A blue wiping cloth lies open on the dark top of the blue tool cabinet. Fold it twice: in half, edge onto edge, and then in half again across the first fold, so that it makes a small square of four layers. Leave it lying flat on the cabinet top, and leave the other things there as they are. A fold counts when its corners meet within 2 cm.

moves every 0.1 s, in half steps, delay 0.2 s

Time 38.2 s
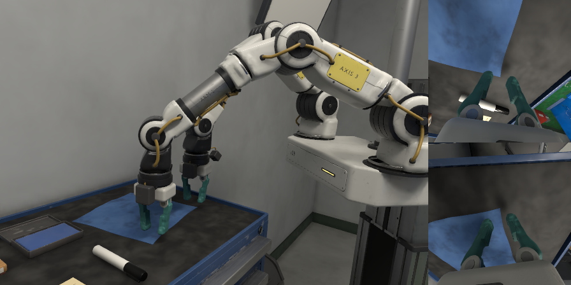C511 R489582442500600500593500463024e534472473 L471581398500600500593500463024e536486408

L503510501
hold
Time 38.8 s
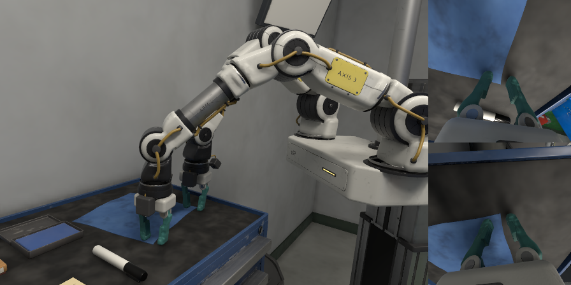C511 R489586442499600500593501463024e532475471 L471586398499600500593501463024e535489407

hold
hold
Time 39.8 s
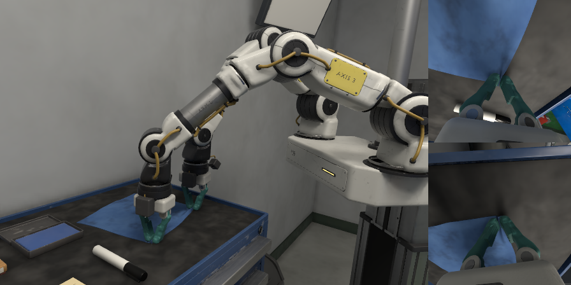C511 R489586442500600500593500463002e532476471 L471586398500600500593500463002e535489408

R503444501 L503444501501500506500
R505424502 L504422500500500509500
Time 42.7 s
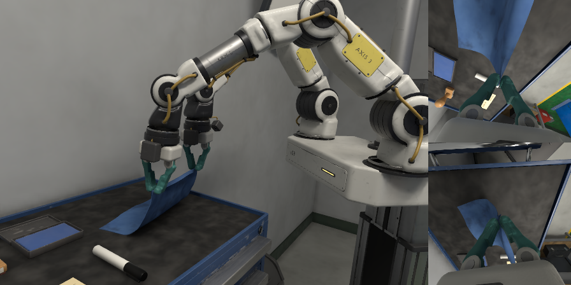C511 R489559442500600500593500463002e543462478 L471559398490599499592509463002e546471409

hold
hold
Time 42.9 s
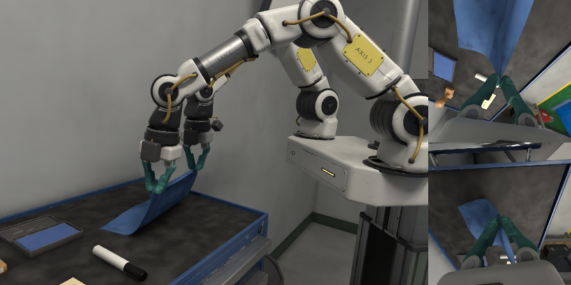C511 R489559442500600500593500463002e543462478 L471559398490599499592509463002e546471409

hold
hold
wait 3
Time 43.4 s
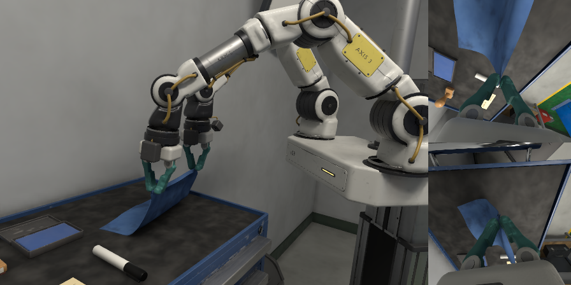C511 R489559442500600500593500463002e543462478 L471559398490599499592509463002e546471409

hold
hold
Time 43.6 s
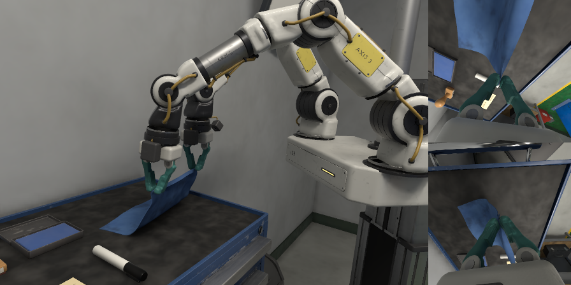C511 R489559442500600500593500463002e543462478 L471559398490599499592509463002e546471409

hold
hold
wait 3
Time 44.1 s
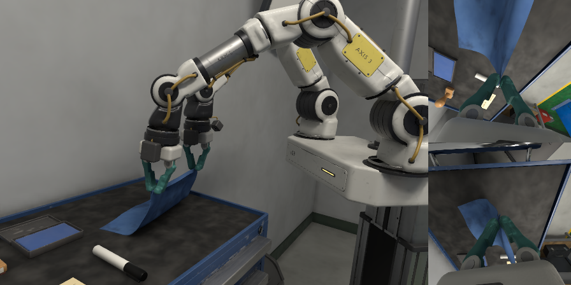C511 R489559442500600500593500463002e543462478 L471559398490599499592509463002e546471409

hold
hold
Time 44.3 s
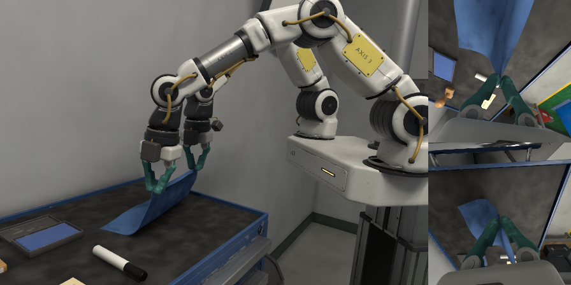C511 R489559442500600500593500463002e543462478 L471559398490599499592509463002e546471409

hold
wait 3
R478506510 L479504512499500503500
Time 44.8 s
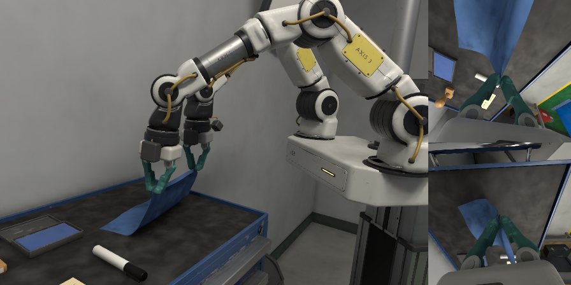C511 R489559442500600500593500463002e543462478 L471559398490599499592509463002e546471409

R454514520 L454514520499500507500
R434528529 L434530529500500509500
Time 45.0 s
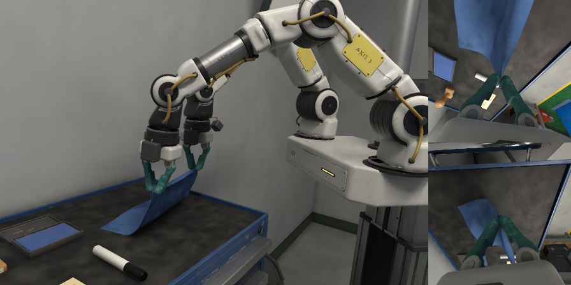C511 R489559442500600500593500463002e543462478 L471559398490599499592509463002e546471409

R429542532 L427542533500500511500
R431556531 L429552532501500513500
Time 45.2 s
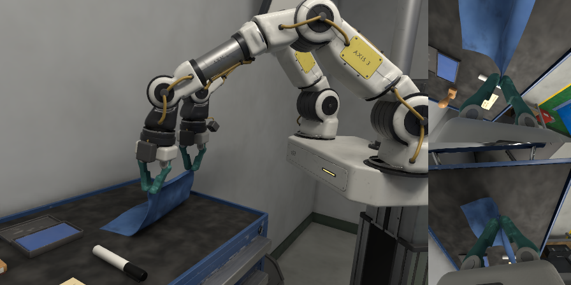C511 R485560444500600500593500463002e540464478 L467560399488599499592511463002e544474409

R438564528 L434560529501500513500
R445570524 L442568526501500513500
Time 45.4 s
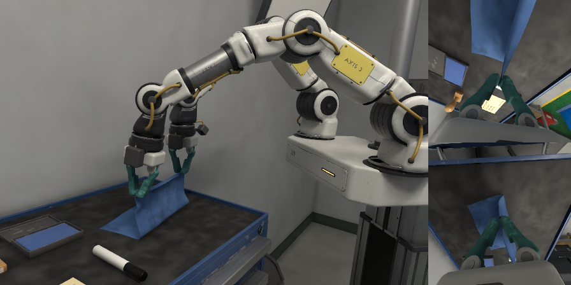C511 R477565447501600500593499463002e535469478 L460565403485599499592514463002e539481410

R451570522 L449570523501500513500
R462558517 L462558517501500513500
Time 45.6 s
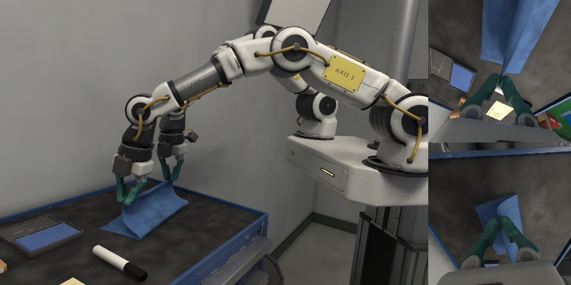C511 R472569449501600500593499463002e530475478 L454569405482598499592516463002e535488411

R477540512499500503528 L476540511500500511528
R492520506 L490520507
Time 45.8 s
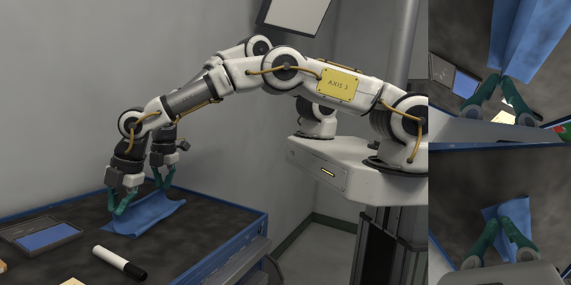C511 R466578452501600500593499463002e525482478 L447578408478598500591520463002e532497411

hold
hold
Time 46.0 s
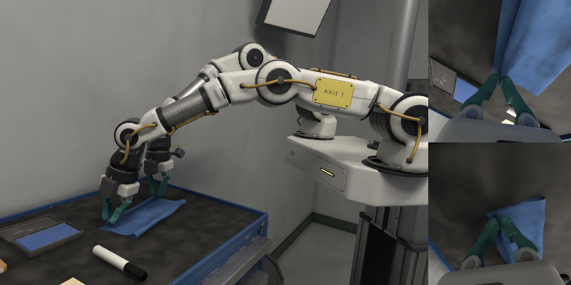C511 R462583453501600500593499463002e523486478 L444582409475597500590523463002e531503411

R502498499
hold
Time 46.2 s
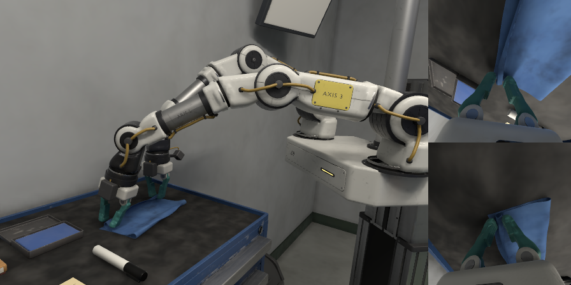C511 R462584454500600500593500463021e522487478 L443583410474597500590524463026e531504412

hold
hold
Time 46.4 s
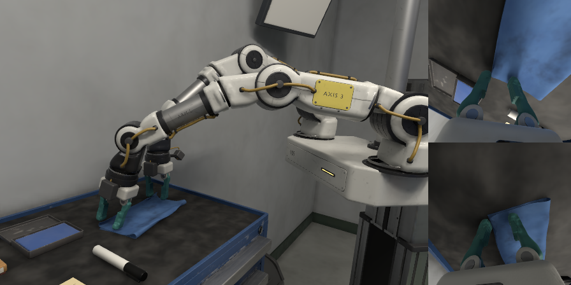C511 R462584453500600500593500463030e522487478 L444583409474597500590524463030e531504412

hold
hold
hold
